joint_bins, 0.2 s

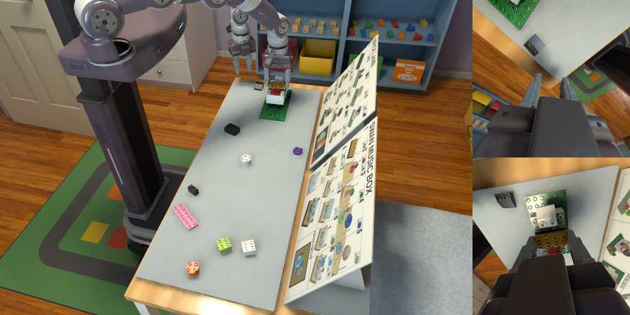R joints -44 79 13 42 -1 46 -47, 447 183 98, 1 0 -100, 100 4 1, 63. L joints 21 37 54 98 -1 -9 -75, 289 275 86, 0 0 -100, -82 -57 0, 40. Torso joints 824. Base. Camera 674 -967 873, -24 67 -70, 96 28 -6

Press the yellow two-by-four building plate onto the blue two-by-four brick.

128 128 129 129 128 127 128 144 128 128 128 128 128 128 128 107 128 128 128 128
